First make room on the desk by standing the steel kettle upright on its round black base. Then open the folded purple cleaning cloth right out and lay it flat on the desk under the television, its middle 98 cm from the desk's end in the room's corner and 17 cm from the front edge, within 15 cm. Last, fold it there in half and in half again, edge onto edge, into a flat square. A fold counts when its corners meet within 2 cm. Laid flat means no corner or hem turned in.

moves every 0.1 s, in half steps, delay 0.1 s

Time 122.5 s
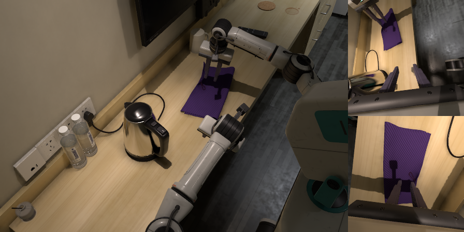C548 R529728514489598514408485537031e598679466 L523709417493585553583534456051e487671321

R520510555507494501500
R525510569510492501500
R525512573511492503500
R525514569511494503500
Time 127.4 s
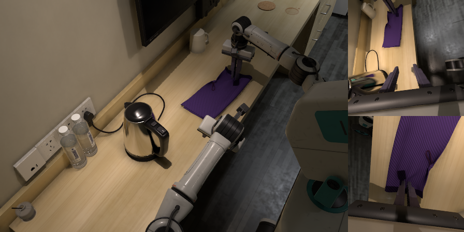C548 R558741526499600501414499551008e606684469 L523709417493585553583534456051e487671321

R509506495499504498516
R509506495
R507506496499502498508
R509506495
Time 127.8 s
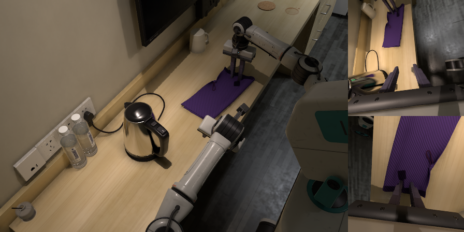C548 R559741525500600500415500553030e608685469 L523709417493585553583534456051e487672321

R509506495498504501500
R509506495
R509504495499504498500
R506498499
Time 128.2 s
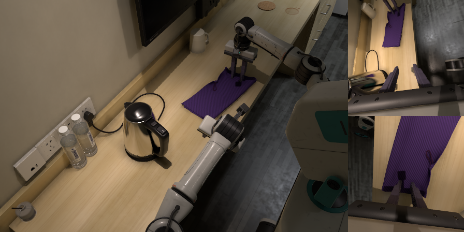C548 R560741524500600500417500555031e611685470 L523709417493585553583534456051e487672321

R502486499
R495470496501502502500
R488458491
R471458482504500502500
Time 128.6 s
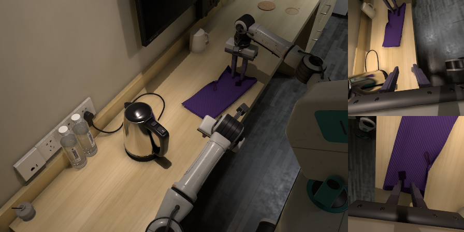C548 R560735523499600500417499556031e611683469 L523709417493585553583534456051e487671321

R455464473507496505500
R459474473507496505500
R473484481505498504500
R485492490
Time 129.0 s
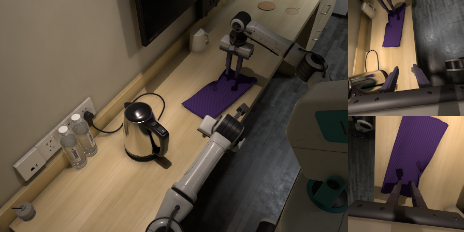C548 R552729518496600506416494554031e611681469 L523709417493585553583534456051e487671321

hold
hold
hold
R491506496500504500490
R480512493501508502482
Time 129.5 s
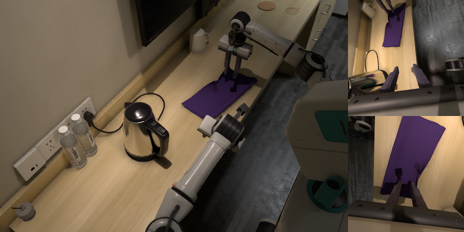C548 R551729518496600505417493555031e611681469 L523709417493585553583534456051e487671321

R466520489499516503500
R459526484498520504500
R462530485499518503500
R474532491499512503500
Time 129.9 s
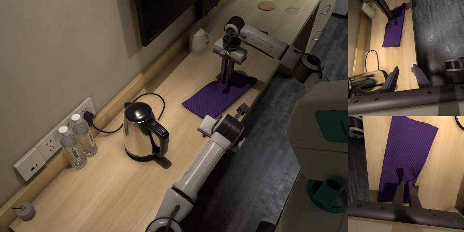C548 R543734515494600505424492564013e607683469 L523709417493585553583534456051e487671321

R486534496501506502500
R496530498
R500522500
R500512500498500501506
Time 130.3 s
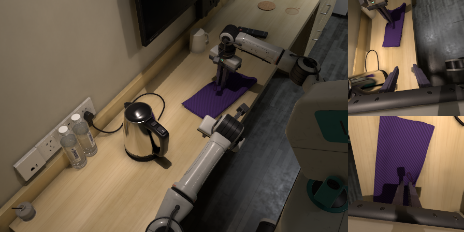C548 R541740514494600506427491568013e607686469 L523709417493585553583534456051e487671321

R500506500
R500506500500498500512
R498506504500496500500
R498506504500496500507
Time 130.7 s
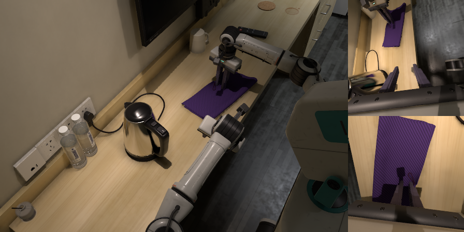C548 R540740514493600506426491567025e606686469 L523709417493585553583534456051e487671321

R496506505
R496506505500498500506
R495506507
R497506506502498499507
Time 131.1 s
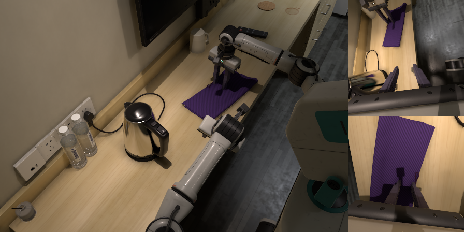C548 R539740515493600505425491566037e605686469 L523709417493585553583534456051e487672321

R494506506502496499500
R494506506
R494506506500498500500
R494504506
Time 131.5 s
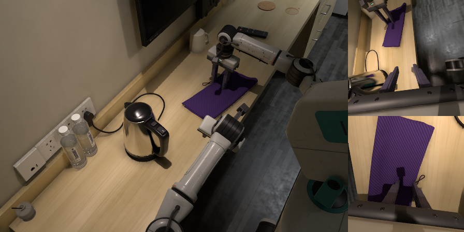C548 R538740516494600505424492564044e602685468 L523709417493585553583534456051e487671321

R496498505
R500488504501502502495
R506474506500502500500
R515464506499500498490
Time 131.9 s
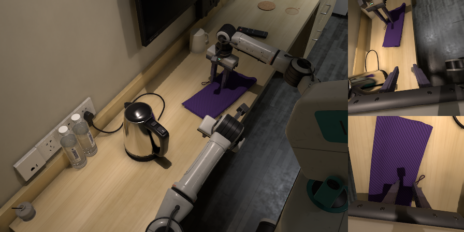C548 R538739516493600505425492565044e601684468 L523709417493585553583534456051e487672321

R533470509498492497500
R553480516497482495495
R563488517496474493500
R562490516496472493500
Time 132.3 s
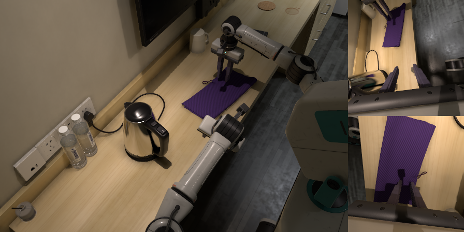C548 R547733519496600503418495558029e605682468 L523709417493585553583534456051e487671321

R549492514496478493500
R533494509497486495500
R516498505
hold
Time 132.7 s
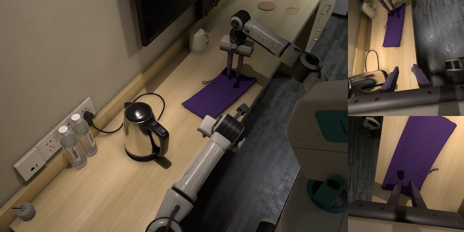C548 R556731522500600500411500545029e607681469 L523709417493585553583534456051e487671321

R500500500500500500500
hold
R499500498
R490500494500504500500
R479500487500510500500
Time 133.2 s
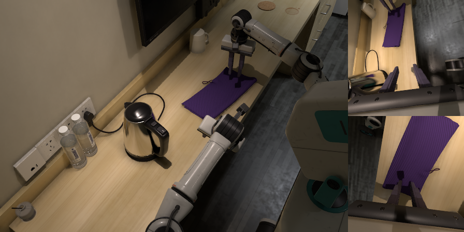C548 R555731521500600500412500547029e607681469 L523709417493585553583534456051e487671321

R460502474500520500500
R445504464500526500500
R436506460500530500500
R435508459500530500500
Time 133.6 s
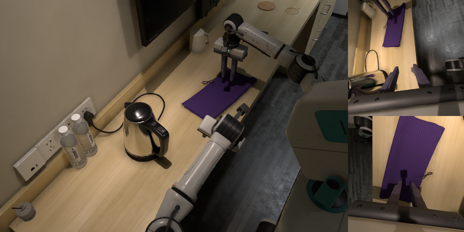C548 R545732514500600500422500562029e601681467 L523709417493585553583534456051e487671321

R444518463500524500500
R455528470500518500500
R473536481498510501500
R488536491498504501500
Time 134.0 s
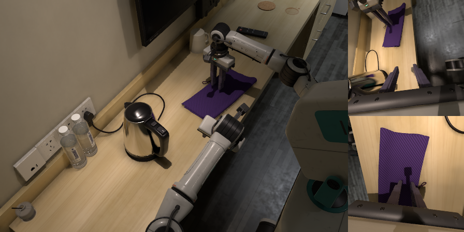C548 R534739507500600500431500573029e596684466 L523709417493585553583534456051e487671321

R496526498
R500514500501500502494
R500506500
R501506502500498500490
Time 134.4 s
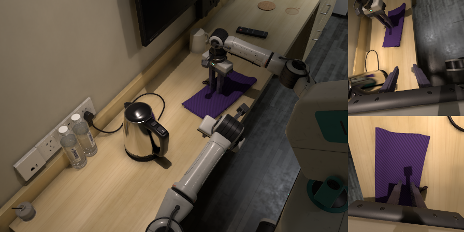C548 R534741507499600500432499573029e597685467 L523709417493585553583534456051e487671321

R502506499499496498490
R503506498499496498490
R505506497500496500490
R507506496500498500490
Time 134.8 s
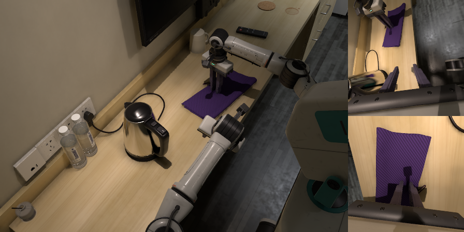C548 R534741507499600500430499571019e598685467 L523709417493585553583534456051e487672321

R509506495499498498490
R508506493499496498500
R507506496499496498495
R507506496499498498495
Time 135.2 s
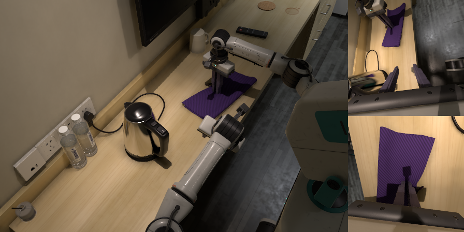C548 R535741505500600500428500570004e599686467 L523709417493585553583534456051e487672321

R507506496499498498500
R507506496500496500500
hold
R504504500499498498490
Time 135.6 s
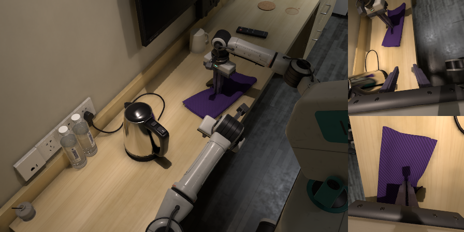C548 R536741505499600501427499568004e601686468 L523709417493585553583534456051e487672321

R503500498
R505496497
R507486496500502500500
R507478496
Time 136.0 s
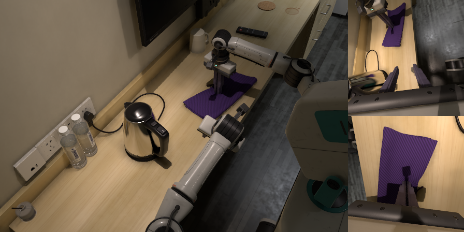C548 R537739504500600500427500569003e602685468 L523709417493585553583534456051e487672321

R506474494500502500500
R505474493500504500500
R504480495
R503488498
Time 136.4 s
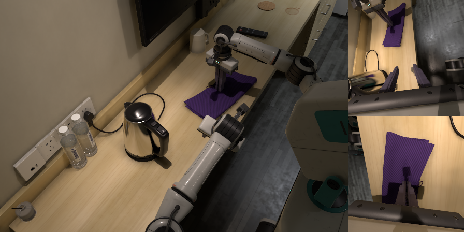C548 R538734503500600500429500570003e603683468 L523709417493585553583534456051e487671321

hold
hold
hold
R504488495501500502500 L499504510501498497500
R510476490503500505500 L497510523503494494500
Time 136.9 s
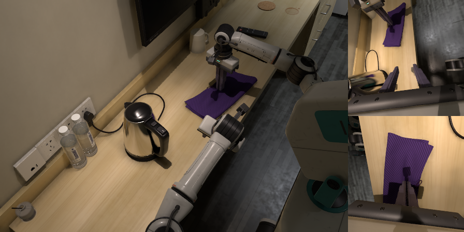C548 R539733503500600500429500570003e604683468 L523709417493585553583534456051e487672322

R521460484505498509500 L497516539508488491500
R529448479506494510500 L493522552513482486500
R539444471507494512500 L490528563515478482500
R545450465509494511500e574488502 L491530569516478484500
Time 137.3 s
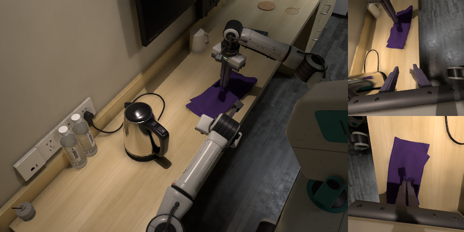C548 R545722498491599506427489567003e617681470 L521715429495581559591528470051e487677326

R548458463508494509500 L492528567514478485500
R548468463505494509500 L492524560514480485500
R539478471504494507500 L493518545512486489500
R526486481502496503500 L495512528508490493500
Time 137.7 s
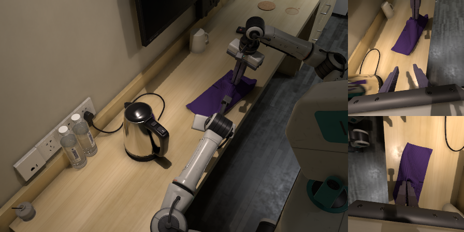C548 R555715490483598511425480563003e632681469 L519720441494575565597520486051e489684332

R511492491
L499500503
R500500500
R500500500501500502500
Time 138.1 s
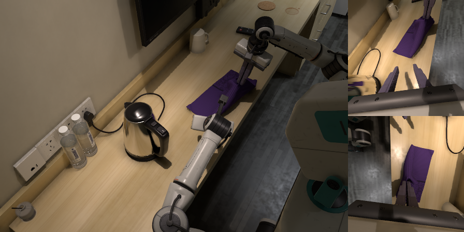C548 R556714489483598511425480563003e634681469 L519721443494574566598519488051e490684332

hold
hold
hold
hold
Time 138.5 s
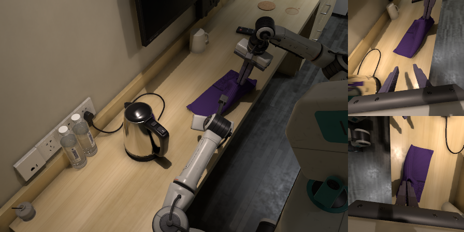C548 R556714489482598511425479563003e634682469 L519721443494574567598519488051e490684332

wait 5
R508506493 L501502506501498497490
R518512487 L502504512502498496481
R531520478501498502500 L503504521504496495500
R542528469502498503500 L504506528505494493471
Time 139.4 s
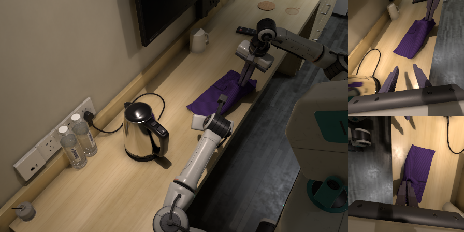C548 R560716486482598512425478562003e639683468 L519721446494573568598516491039e491685334

R549534465502498503500 L506508531504494491500
R548536466 L504508532507494492491
R542538469 L505506534507494492500
R536542475 L504508535506492490494
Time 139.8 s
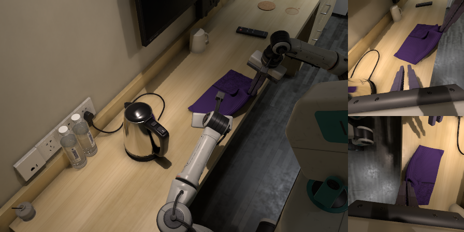C548 R569723480480597513425476561003e653688464 L520723452496571570599511495013e493688338

R533544477499498498500 L506508535506492490500
R529544479496498498500 L505508534507494492495
R528542480496500498500 L504508532507494492500
R526538481 L503512533505494493500
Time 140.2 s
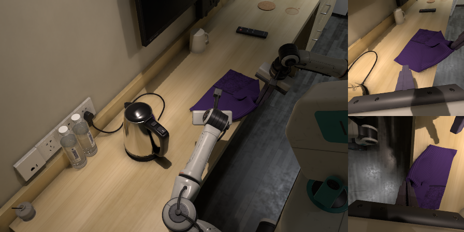C548 R577734474481598512424478561003e661691459 L522725461497568573600502501000e497691342

R519528485499500498500 L504518535504496495500
R513518490499500498519 L503526533505498497500
R507510496 L502532531506498499500
R502502499 L503534530
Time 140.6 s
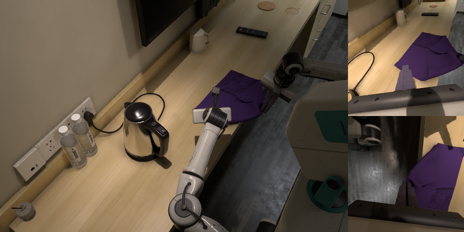C548 R580739472482598511424479562003e665692457 L522730468498566575600499504000e501695346

R503492501 L501534527503500501500
R508480502500500500516 L500532521503500501500
R511466507 L500528509503500501500
R510458517499500498494 L501524502
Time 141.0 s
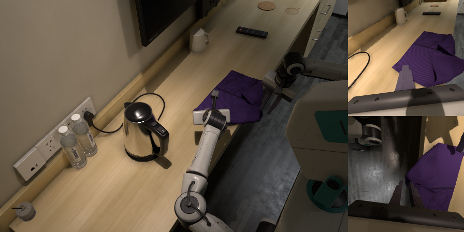C548 R582734473482598511424479562022e665692457 L523738472497565576600500504000e504699349

R499458539 L498516501
R486462561501502497496 L498510501
R476470576500504496500
R467474583500504496500
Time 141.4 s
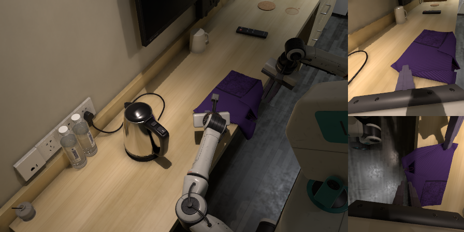C548 R580726483484598511424480562012e657689462 L523739473497564577600500503000e504701349

R464482587502504495500
R463490585502504495500e435478523
R460506584502504495500e434478521
R458518584502504495500
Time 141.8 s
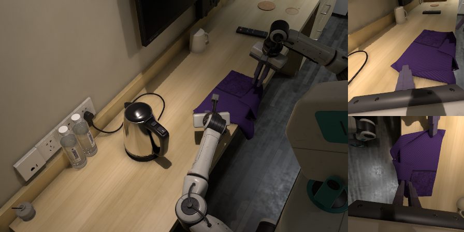C548 R573723501488599510425484565012e642685467 L522739473497564577600500503000e503701349

R455532578499502494500 L500508500
R454536577500502496500
R457540575500504496500
R461540568500504496500
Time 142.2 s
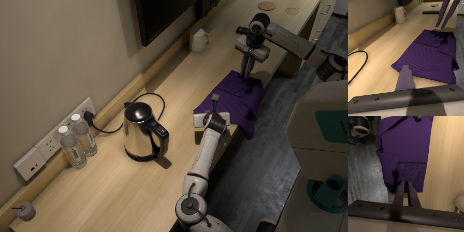C548 R563730518492599508426489567012e623684470 L523739473497564577600500504000e503701349

R471538551500502496500
R482534533
R492534518
R498530508
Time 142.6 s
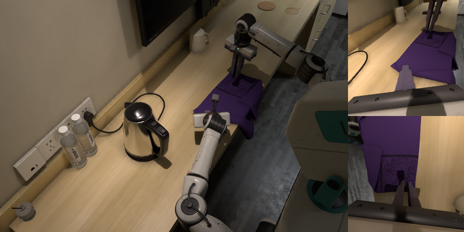C548 R557737527495600506427492568012e611685470 L522739473497564577600500504000e503701349

R499522503
R498514501
hold
R500506500
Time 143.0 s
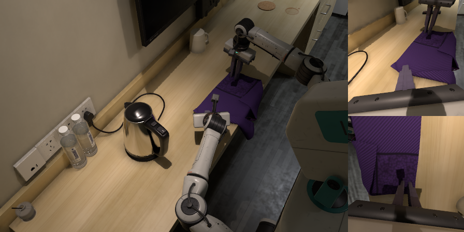C548 R557741528495600507427491568012e612686470 L523739473497564577600500503000e504701349

hold
hold
R507506496 L506506494
R516506491 L515506489
R528506484499500498500 L529506482
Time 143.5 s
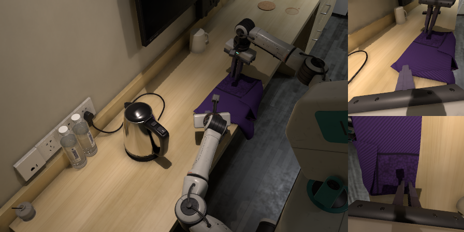C548 R559741526495600508427491567012e615687470 L524739471497564577600500504000e503701348

R538506478499498498500 L538506474
R545506474 L545506470
R547506473500498500500 L547506469
R546506472 L548506468
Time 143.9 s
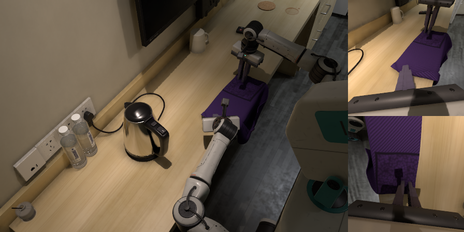C548 R567741522495600508426491566012e628688470 L533739466497564577600500504000e501701347

R548506471497498499500 L548506468
R547506473 L547506469
R542506476499498498500 L543506471
R533506481 L533506477
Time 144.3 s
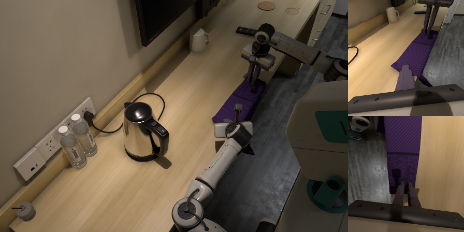C548 R577741515495599508425490565012e640689468 L543739459497563577600500504000e501702346

R523506487 L522506485e501494502
R512506493 L511506491
hold
hold
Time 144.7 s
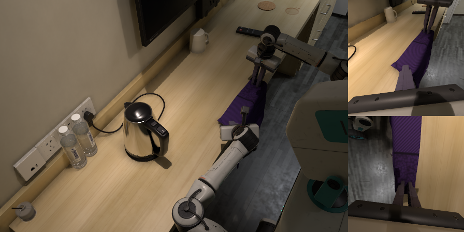C548 R579741514495600508425491565012e643689467 L545739457497564577600500504000e501702346

hold
hold
hold
hold
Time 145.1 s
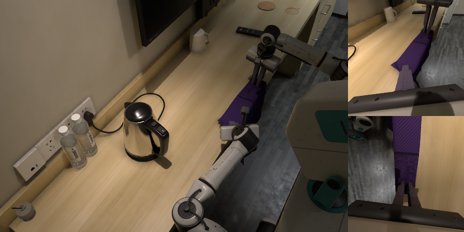C548 R579741514495600508425491565012e643689467 L545739457497564577600500504000e501702346

hold
hold
hold
hold
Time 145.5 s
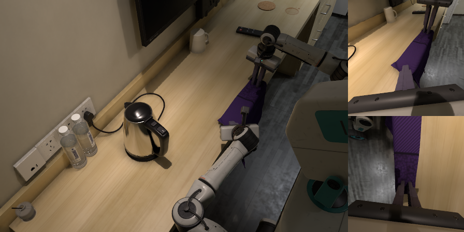C548 R579741514495600508425491565012e643689467 L545739457497564577600500504000e501702346

hold
hold
hold
hold
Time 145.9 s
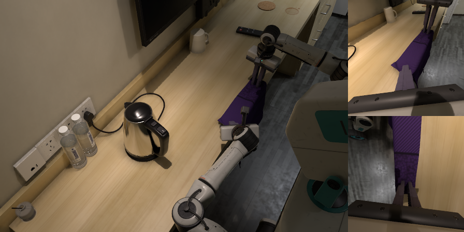C548 R579741514495600508425491565012e643689467 L545739457497564577600500504000e501702346

hold
hold
hold
hold
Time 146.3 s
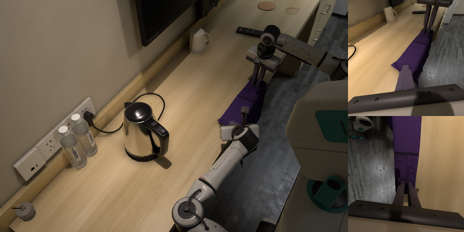C548 R579741514495600508425491565012e643689467 L545739457497564577600500504000e501702346

hold
hold
hold
hold
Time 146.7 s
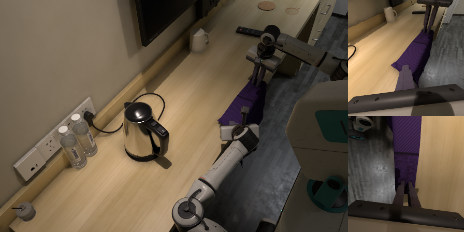C548 R579741514495600508425491565012e643689467 L545739457497564577600500504000e501702346

hold
hold
hold
hold
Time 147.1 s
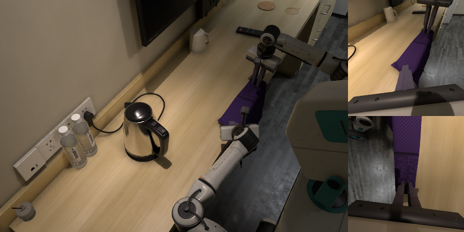C548 R579741514495600508425491565012e643689467 L545739457497564577600500504000e501702346

hold
hold
R494506506 L491506505
R485506513 L481506511
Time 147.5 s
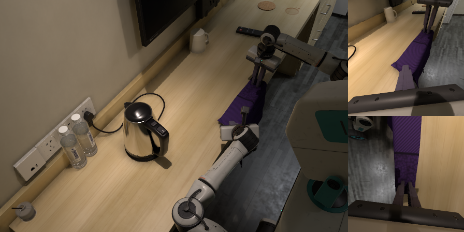C548 R579741515495600508425491565012e642689468 L545739458497564577600500503000e501702346

R467506523500498500500 L466506521
R454506533 L454506528
R446506538503498501500 L447506532
R442506540 L444506534
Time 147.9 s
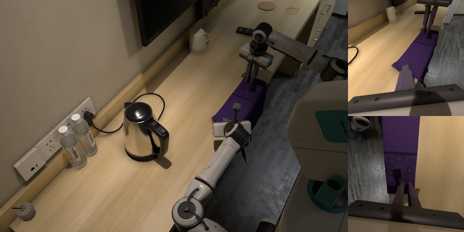C548 R568741521495600508424491564012e631688470 L535739464498564577600500503000e501701346

R443504541505498502500 L442506535501498502500
R441504542509498504500 L440506536503496501500
R440504543512500505500 L443506537505496502500
R440504543513500506500 L443506537507494501500
